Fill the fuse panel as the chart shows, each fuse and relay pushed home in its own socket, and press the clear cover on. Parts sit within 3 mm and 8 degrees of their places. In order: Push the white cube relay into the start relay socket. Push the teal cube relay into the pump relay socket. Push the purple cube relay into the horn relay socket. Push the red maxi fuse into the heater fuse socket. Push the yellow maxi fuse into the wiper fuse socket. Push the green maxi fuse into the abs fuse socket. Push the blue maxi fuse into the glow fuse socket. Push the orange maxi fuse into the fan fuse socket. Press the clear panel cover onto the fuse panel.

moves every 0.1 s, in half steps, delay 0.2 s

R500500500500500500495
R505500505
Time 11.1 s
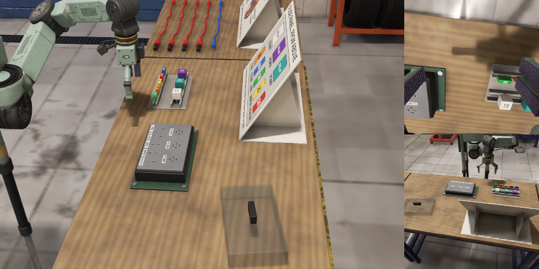C535 R445691587500600500500500600120e378658641

R515502510500502500486
R526504516
R535506522500502500480
R546506529500504500500
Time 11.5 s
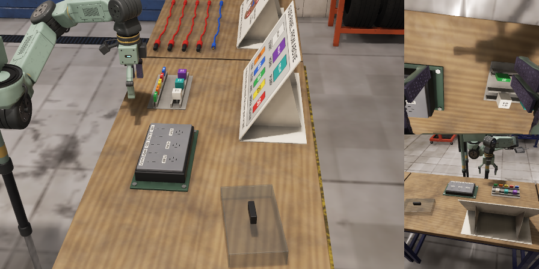C535 R447691589500600500501500600104e379659641

R552508532500506500476
R557510535e522490491
R559510539502504498479e514474486
R561506540502506498500
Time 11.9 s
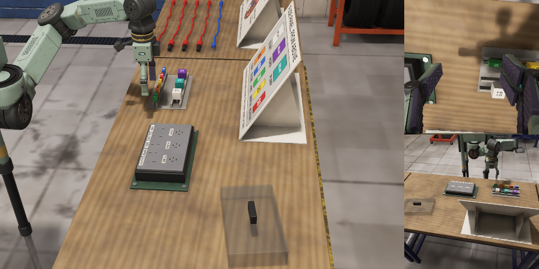C535 R458693596499600499504501600075e385660640

R561506540500506498482
R555506535500504498500
R546506529500504498490
R539504524
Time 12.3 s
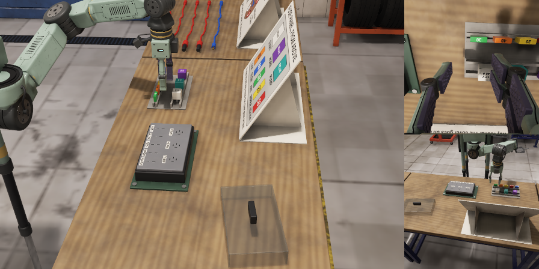C535 R471694604499600500508500600051e391659637

R530504519
R517504511
R508502503502502498500
hold
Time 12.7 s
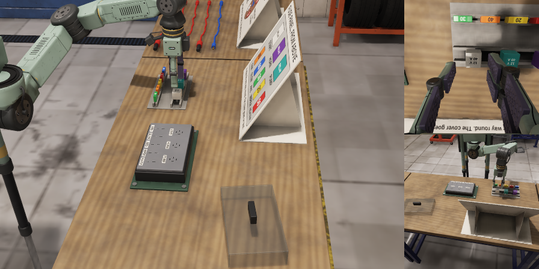C535 R477695608500600499509501600046e395660636

R500498500500500500500
hold
hold
hold
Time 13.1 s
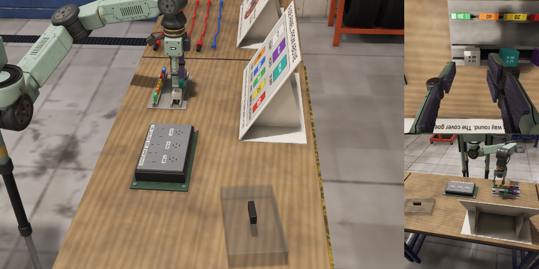C535 R477695608500600500510500599046e395660636

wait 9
R500500500500496500500
R500502500500492500500
R500502500500488500500
R500502500500486500500
R500500500500482500500e494490499
